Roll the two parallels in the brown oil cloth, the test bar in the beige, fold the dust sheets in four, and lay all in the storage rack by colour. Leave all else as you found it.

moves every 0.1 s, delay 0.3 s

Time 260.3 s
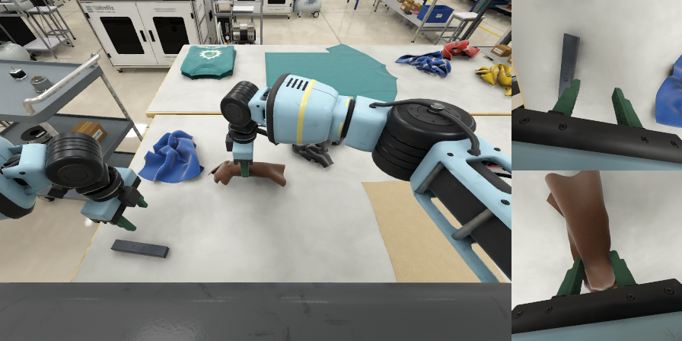C552 R491617341500600500498500400042e558553304 L424618304501600499512500599052e361550261 E500552

hold
hold
hold
hold
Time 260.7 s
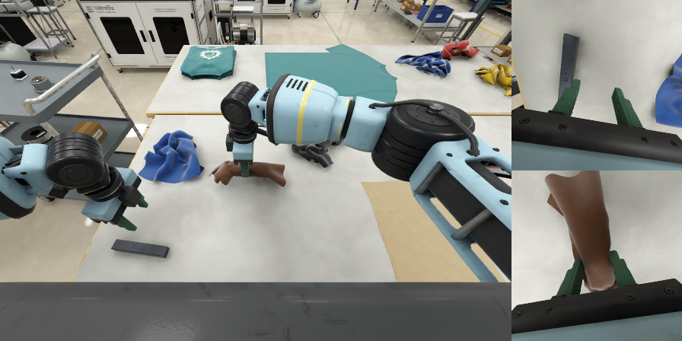C552 R491617341500600500498500400042e558553304 L424619304501600499512501599052e361550261 E500552

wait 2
R500501494
R501504489
R502507486
R502510487
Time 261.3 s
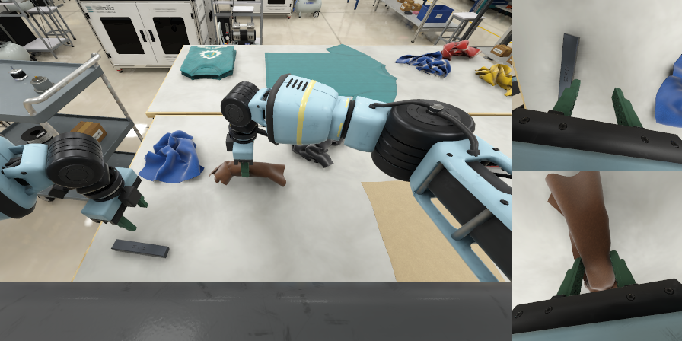C552 R491617341500600500498500400042e558553304 L424619304501600499512501599052e361550261 E500552

R502514495
R502516505
R502516513
R502514517
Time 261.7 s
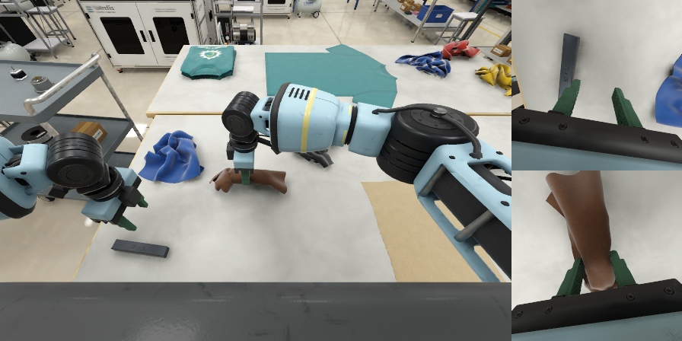C552 R492622336500600500498500400042e561556303 L424619304501600499512501599052e361550261 E500552

R502511517
R502508515
R502505515
R501503515
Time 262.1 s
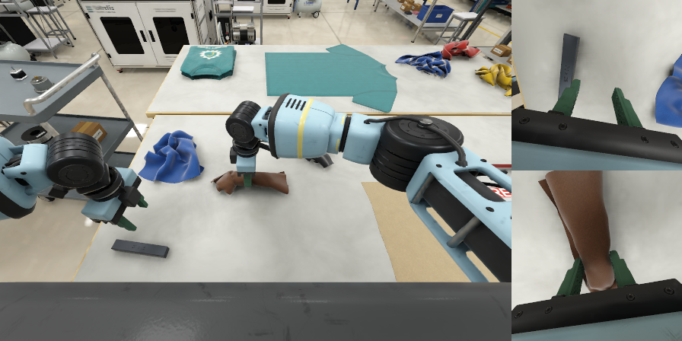C552 R493629342500600500498500400042e557560302 L424619304501600499512501599052e361550261 E500552

R501502514
R502501514
R502500511
R501499507
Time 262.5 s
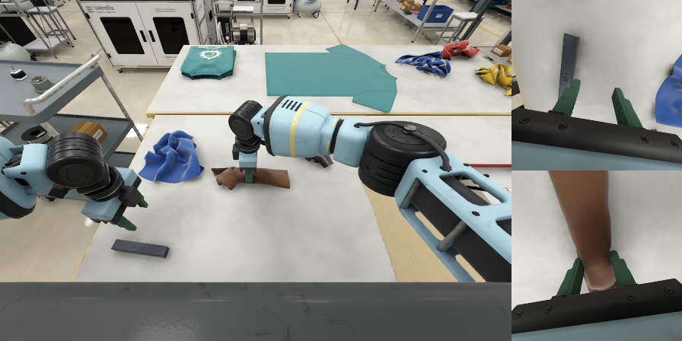C552 R494632348500600500498500400042e553561302 L424619304501600499512501599052e361550261 E500552

R500498503
hold
hold
hold
